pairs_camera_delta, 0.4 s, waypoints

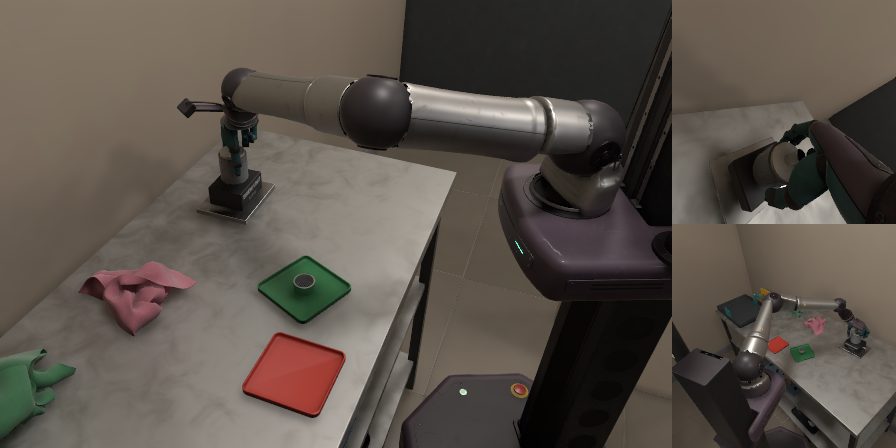R -217 -137 1250, -3 80 60, -27 -58 77, 66, tips 15 6 124, 24 87 125, 6 87 126, -10 40 66, -21 39 60. Base. Camera 766, 2 -79 -61

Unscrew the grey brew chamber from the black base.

position x=-1 y=+3 z=-1 rotation rx=-0.9 ry=+37.7 rz=+27.8 grip=+1 thumb thumb_x=+0 thumb_y=+0 thumb_z=+0 index index_x=+0 index_y=+0 index_z=+0 middle middle_x=+0 middle_y=+0 middle_z=+0 ring ring_x=+0 ring_y=+0 ring_z=-1 little little_x=+1 little_y=+0 little_z=-1 | base forward=+0 left=+0 turn_left=+0.0
